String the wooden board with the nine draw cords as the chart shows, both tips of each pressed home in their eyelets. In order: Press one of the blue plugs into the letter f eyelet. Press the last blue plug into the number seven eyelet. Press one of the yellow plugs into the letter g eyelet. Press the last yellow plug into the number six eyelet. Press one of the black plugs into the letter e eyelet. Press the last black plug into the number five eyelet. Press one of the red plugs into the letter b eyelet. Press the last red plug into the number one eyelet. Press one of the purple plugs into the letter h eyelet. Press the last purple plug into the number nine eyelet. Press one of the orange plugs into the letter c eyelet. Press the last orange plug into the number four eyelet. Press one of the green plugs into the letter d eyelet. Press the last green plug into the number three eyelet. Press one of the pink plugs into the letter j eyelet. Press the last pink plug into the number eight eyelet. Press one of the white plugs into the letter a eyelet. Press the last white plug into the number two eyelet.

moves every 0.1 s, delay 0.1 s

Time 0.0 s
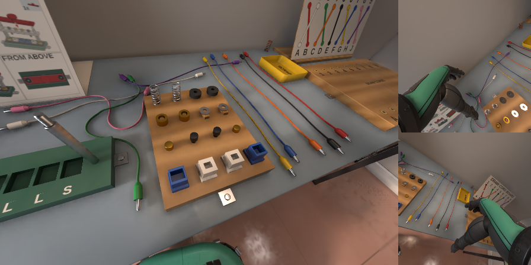C552 R582489288500600500481500598096t515488623i521606624m504606625r487607622l472604602e617495207 L486485326500600499519499402096t515512623i521394624m504394625r487393622l472396602e428478259

hold
B500499500
B499496502
B498491504
B497486505
B496482506
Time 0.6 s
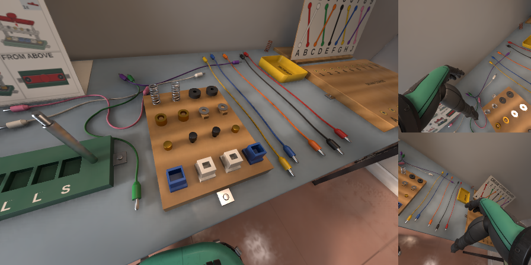C552 R582488288500600500481500598096t515488623i521606624m504606625r487607622l472604602e617495207 L486485326500600499519499402096t515512623i521394624m504394625r487393622l472396602e429478259

B496478508
B495474510
B494470512
B493467513
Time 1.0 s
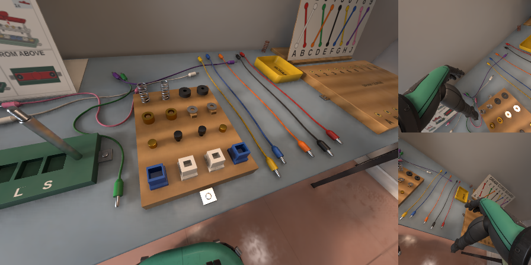C552 R582488288500600500481500598096t515488623i521606624m504606625r487607622l472604602e617495207 L486485326500600499519499402096t515512623i521394624m504394625r487393622l472396602e429478259

L501499499 B493463514
B492459516
R501500500 B491456517
B491453518
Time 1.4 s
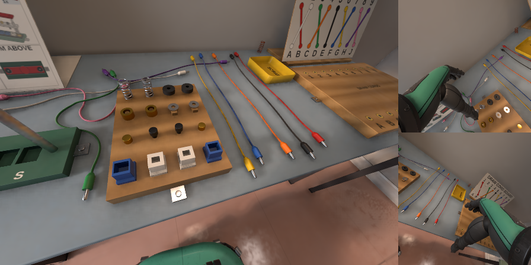C552 R582489288500600500481500598096t515488623i521606624m504606625r487607622l472604602e617495207 L486485325500600499519499402096t515512623i521394624m504394625r487393622l472396602e429478259

B491450519
B490448520
B489446521
B489444521
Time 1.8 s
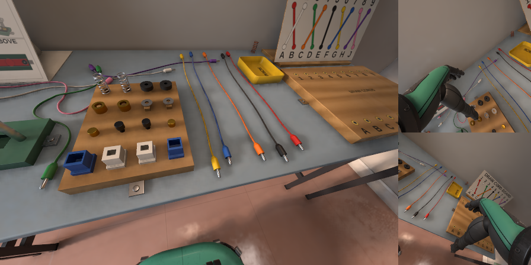C552 R582489288500600500481500598096t515488623i521606624m504606625r487607622l472604602e617495207 L486485325500600499519499402096t515512623i521394624m504394625r487393622l472396602e428478259

B489443522
B489442522
B489441522
B489441523
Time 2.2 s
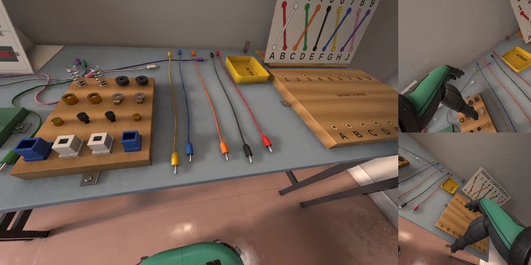C552 R582489288500600500481500598096t515488623i521606624m504606625r487607622l472604602e617495207 L486485325500600499519499402096t515512623i521394624m504394625r487393622l472396602e428478259

B489441523
B489442522
B489442522
B489443522
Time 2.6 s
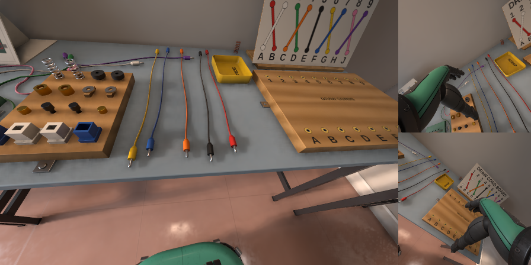C552 R582489288500600500481500598096t515488623i521606624m504606625r487607622l472604602e617495207 L486485325500600499519499402096t515512623i521394624m504394625r487393622l472396602e428478259

B489444521
B490446520
B490448520
B490451519
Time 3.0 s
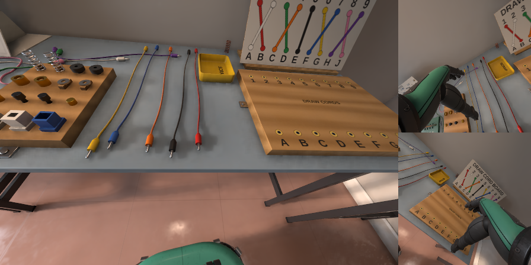C552 R582489288500600500481500598096t515488623i521606624m504606625r487607622l472604602e617495207 L486485325500600499519499402096t515512623i521394624m504394625r487393622l472396602e428478259

B491453518
B492456517
B492459516
B492462514
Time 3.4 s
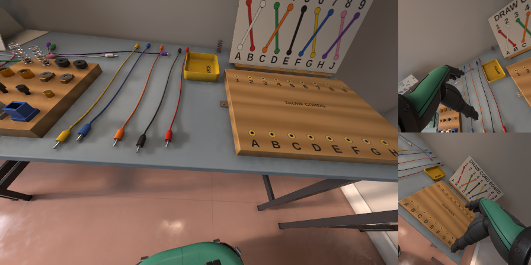C552 R582489288500600500481500598096t515488623i521606624m504606625r487607622l472604602e617495207 L486485325500600499519499402096t515512623i521394624m504394625r487393622l472396602e428478259

B493466513
B494470512
B495474510
B495478509
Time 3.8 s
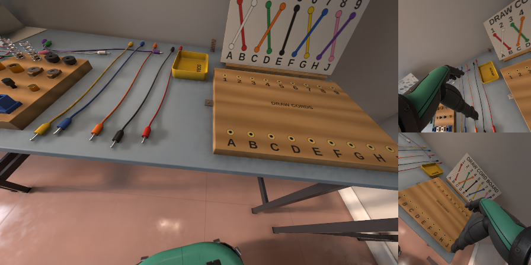C552 R582489288500600500481500598096t515488623i521606624m504606625r487607622l472604602e617495207 L486485325500600499519499402096t515512623i521394624m504394625r487393622l472396602e428478259

B496482507
B497486505
B498491503
hold
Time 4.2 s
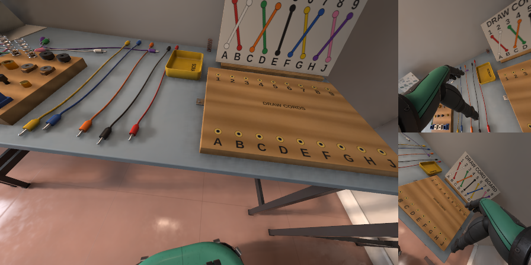C552 R582489288500600500481500598096t515488623i521606624m504606625r487607622l472604602e617495207 L486485325500600499519499402096t515512623i521394624m504394625r487393622l472396602e428478259

hold
hold
R500496498e504501505 L500495498
R501488497501500500500e511499511 L502486497501500500500e501490497
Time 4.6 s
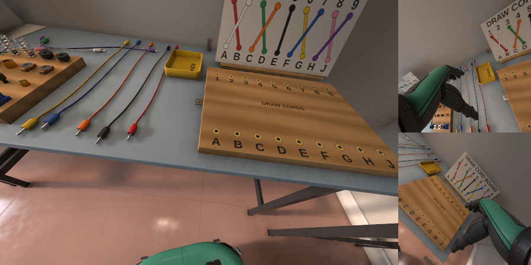C552 R582488288500600500481500598096t515488623i521606624m504606625r487607622l472604602e617495207 L486485325500600499519499402096t515512623i521394624m504394625r487393622l472396602e429478259

R501480496e514492514 L502477496e502481495
R501474496e512484513 L500472495501500500500e504475493
R500473498500500500500e508480511 L500472497e505476493
R499477501e506480508 L499477501e505478495
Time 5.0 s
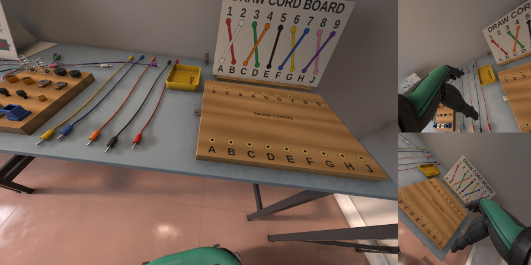C550 R582490291500600501481499598096t515488623i521606624m504606625r487607622l472604602e621501217 L485486328500600501519501402096t515512623i521394624m504394625r487393622l472396602e429480261

R500481502e506481505 L500482502e503479495
R500482502e506481504 L500483502e502479495
R499482502e506481505 L499484502e502479495
R499487502499500500500e506485507 L499489503499500500500e501482496
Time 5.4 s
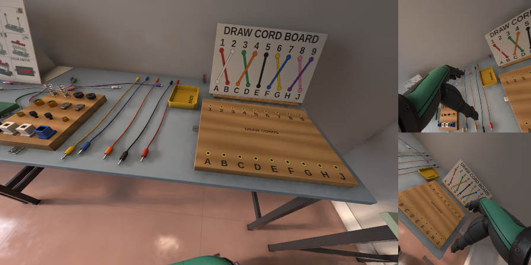C546 R580494298500600501480499598096t515488623i521606624m504606625r487607622l472604602e622505226 L483490335500600501520501402096t515512623i521394624m504394625r487393622l472396602e430484264

R499496503e505495509 L499498504e500491500
R499501504e503501507
hold
R500499500
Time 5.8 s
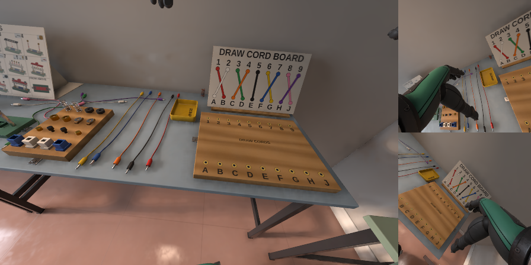C543 R579500304500600500480500598096t515488623i521606624m504606625r487607622l472604602e624511235 L482497340500600499520499402096t515512623i521394624m504394625r487393622l472396602e429488268

hold
L500498498
Li499500500m500504500
Li498500500m500524497r500516501l500505502
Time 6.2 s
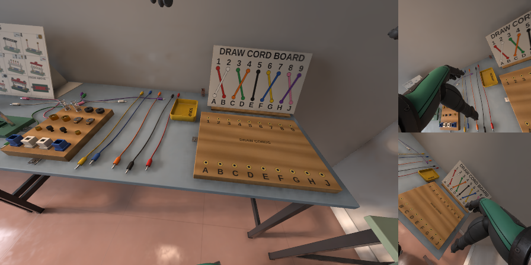C543 R579500303500600500480500598096t515488623i521606624m504606625r487607622l472604602e624511234 L482496340500600500520500402096t515512623i521394624m504394625r487393622l472396602e429488268

Li496500500m501550480r500543492l502529507
Li495500500m502553456r502561465l506557491
Lm502532458r503546448l507557463
Lm501511476l504530455
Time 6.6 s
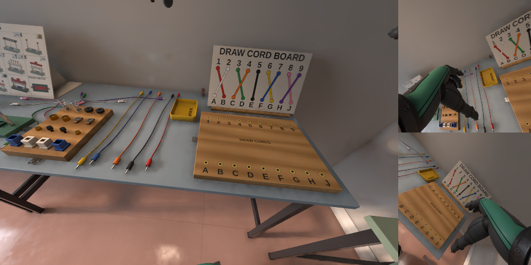C543 R579500303500600500480500598096t515488623i521606624m504606625r487607622l472604602e624510234 L482497340500600500520500402077t515512623i517394624m505446602r488441610l474431608e429488268

Lr501503482l500506469
Lm500501495l500500491
Lr500499496l501500496
Ri499500500m500496500
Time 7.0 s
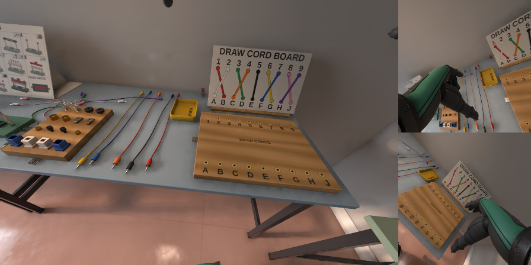C543 R579500303500600500480500598096t515488623i521606624m504606625r487607622l472604602e624510234 L482496340500600500520500402071t515512623i515396624m506457577r490461569l478462562e429488268

Ri497500500m500476497r500484501l500495502 Lr500500498
Ri496500500m501450480r500456492l502471507 Lr500500499
Ri496500500m502447456r502439465l506443491
Ri497500500m502468458r503455448l507443463
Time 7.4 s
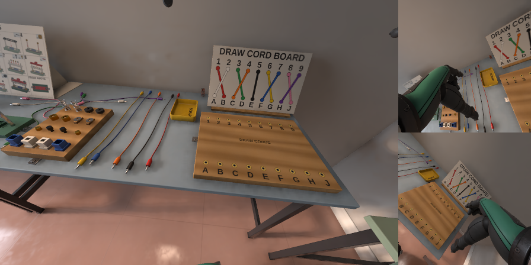C543 R579500303500600500480500598088t515488623i518605624m504577620r487585622l472593607e624510234 L482496340500600500520500402071t515512623i515396624m506457575r490460566l479461560e429488268

Rm501489476l504470455
Rl500494469
Rm500499495l500500491
Rr500501496l501500496
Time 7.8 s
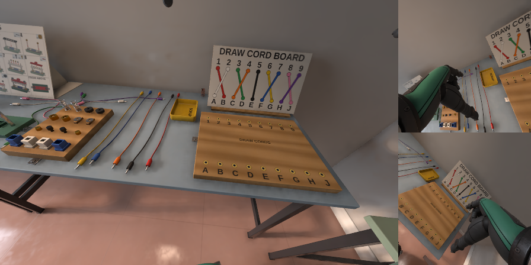C543 R579500303500600500480500598071t515488623i515604624m506544579r490540570l478539564e624510234 L482496340500600500520500402071t515512623i515396624m506457575r490460566l479461560e429488268

R498500501500498500500
R493503504502493499500r500500498e500501501
R484507509505484497500r500500499e500502501
R475510513508476496500e501503503
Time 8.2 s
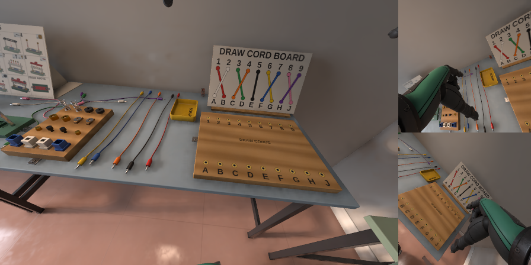C543 R578500304501600501476499597071t515488623i515604624m506544575r490540567l479539560e624510234 L482496340500600500520500402071t515512623i515396624m506457575r490460566l479461560e429488268

R467513516511469496500e501504505
R460515517514464496500e502506505
R456516517518463497500e501507506
R454515515521464498500e502509506
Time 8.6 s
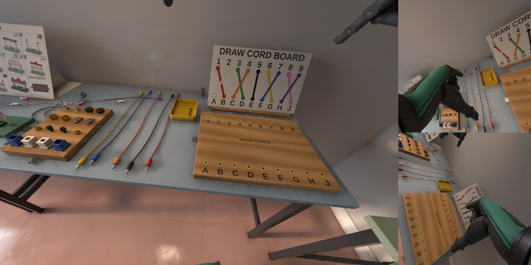C543 R564506311503598517436489576071t515488623i515604624m506544575r490540566l479539560e624511236 L482496340500600500520500402071t515512623i515396624m506457575r490460566l479461560e429488268

R454512512522467500500e502508506
R458508508521471502500e501507506
R464506506519477502500e501506505
R472504504516483503500e501506504
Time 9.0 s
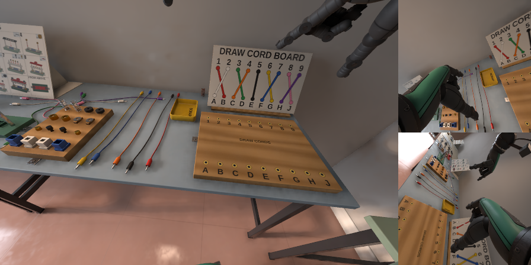C544 R545511317490589545409474531071t515488623i515604624m506544575r490540566l479539560e624514238 L482496340500600500520500402071t515512623i515396624m506457575r490460566l479461560e429488268

R481502503512489503500e501504502
R490500501507494502500e501503501
hold
hold
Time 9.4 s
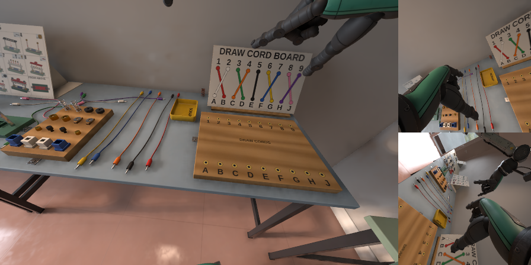C543 R536512319478579557406467509071t515488623i515604624m506544575r490540566l479539560e625515239 L482496340500600500520500402071t515512623i515396624m506457575r490460566l479461560e429488268

hold
hold
L502499500500500499500
L505500500500500496500
L509501499500500492500e496501499
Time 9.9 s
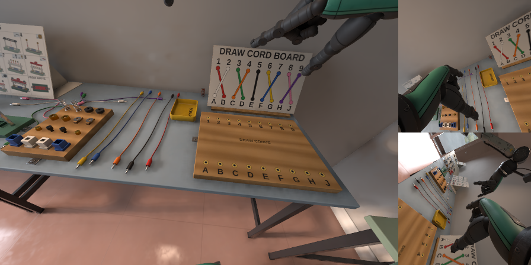C543 R536512319478579557406467509071t515488623i515604624m506544575r490540566l479539560e625516239 L483496340501600500520499402071t515512623i515396624m506457575r490460566l479461560e429488268

L512501499501500489500e493500498
L515500499501500486500e492500498
L520499497500499482500e490501497
L523499495499498478500e489502498
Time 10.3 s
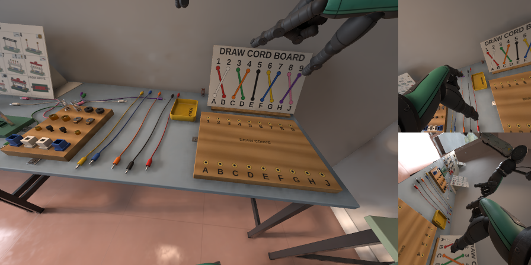C543 R536512319478579557406467509071t515488623i515604624m506544575r490540566l479539560e625516239 L489497340519598501520497402071t515512623i515396624m506457575r490460566l479461560e426488267

L526496493497498474500e487502496
L528493491495498470500e485502496
L529489488492496467500e483504495
L529486484489495463500e482503494
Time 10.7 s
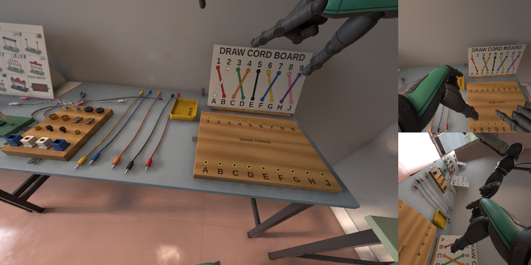C544 R536512319477579557406467509071t515488623i515604624m506544575r490540566l479539560e625516239 L503494337557582497520483403071t515512623i515396624m506457575r490460566l479461560e421489265

L528482482484494460500e481504493
L524475481480493458500e480504492
L518470481475492455500e479505492
L511467482470491453500e478507491
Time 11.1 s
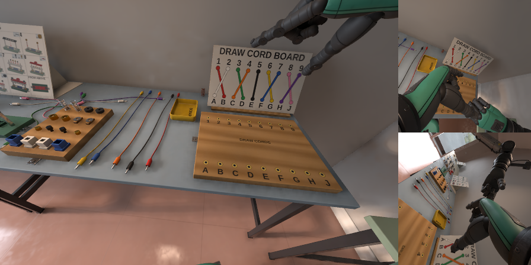C543 R536512319477579557406467509071t515488623i515604624m506544575r490540566l479539560e625516239 L516484329594534491510450414071t515512623i515396624m506457575r490460566l479461560e414490263

L503464486465491452500e478508490
L495464493460491451500e479509490
L487466501455491449500e481508490
L480471509451492448500e483508491
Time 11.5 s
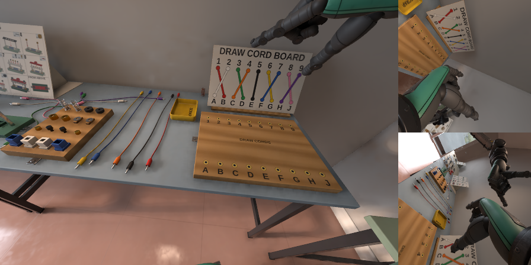C544 R536512319478579557406467509071t515488623i515604624m506544575r490540566l479539560e625516239 L516465325592461508470418451071t515512623i515396624m506457575r490460566l479461560e405493258

L474479518448492448500
L468491527445492447500
L464504533445492446500
L459519536445491445500
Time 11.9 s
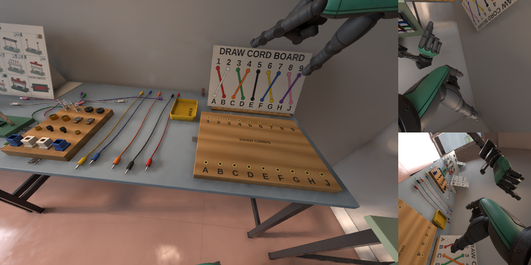C543 R536512319478579557406467509071t515488623i515604624m506544575r490540566l479539560e625516240 L502457336540435564414449501071t515512623i515396624m506457575r490460566l479461560e399495255

L457534534445489445500e492506496
L455547529447486445500e493503494
L455558521449483445500e493504495
L456569513452479447500e493506496
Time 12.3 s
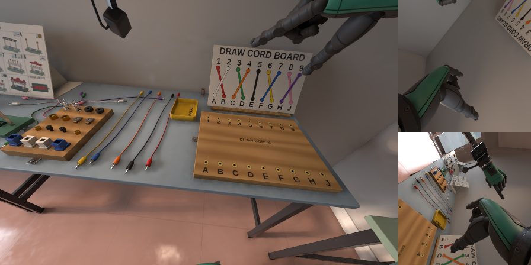C544 R536512319478579557406467509071t515488623i515604624m506544575r490540566l479539560e625516240 L481476351490495599405531492071t515512623i515396624m506457575r490460566l479461560e395498253

L458574503455475450500e494504496
L460577493458471453500e495503496
L461573484463467458500e495503496
L461567478468464463500e496504497
